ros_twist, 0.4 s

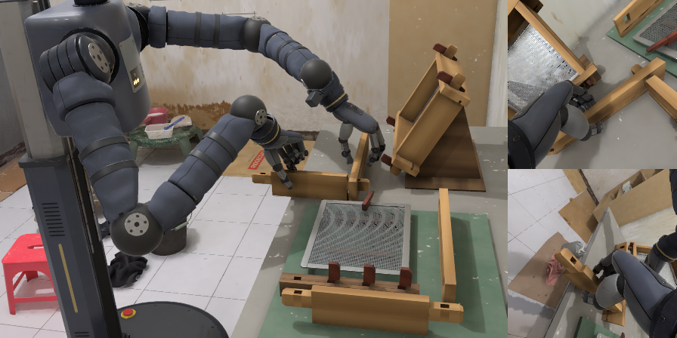R 466 -122 862, 33 -8 -94, 24 97 0, 19, tips 16 23 124, 14 71 127, 7 44 75, -10 40 66, -22 39 60. L 627 -44 865, -1 0 -100, -96 29 1, 30, tips 15 -24 124, 20 -69 125, 4 -69 125, -13 -70 122, -28 -72 109. Camera 472 -1287 1413, -7 91 -41, 100 4 -8

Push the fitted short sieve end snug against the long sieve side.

right_twist: {linear: {x: 0.001, y: -0.005, z: 0.002}, angular: {x: 0.00, y: 0.00, z: 0.00}}
right_gripper: {position: 0.014}
right_thumb: {thumb_x: -0.002, thumb_y: 0.010, thumb_z: 0.000}
right_index: {index_x: 0.001, index_y: 0.004, index_z: 0.000}
right_middle: {middle_x: 0.000, middle_y: 0.000, middle_z: 0.000}
right_ring: {ring_x: 0.000, ring_y: 0.000, ring_z: 0.000}
right_little: {little_x: 0.000, little_y: 0.000, little_z: 0.000}
left_twist: {linear: {x: 0.000, y: 0.000, z: 0.000}, angular: {x: 0.00, y: 0.00, z: 0.00}}
left_gripper: {position: 0.031}
left_thumb: {thumb_x: 0.000, thumb_y: 0.000, thumb_z: 0.000}
left_index: {index_x: 0.000, index_y: 0.000, index_z: 0.000}
left_middle: {middle_x: 0.000, middle_y: 0.000, middle_z: 0.000}
left_ring: {ring_x: 0.000, ring_y: 0.000, ring_z: 0.000}
left_little: {little_x: 0.000, little_y: 0.000, little_z: 0.000}
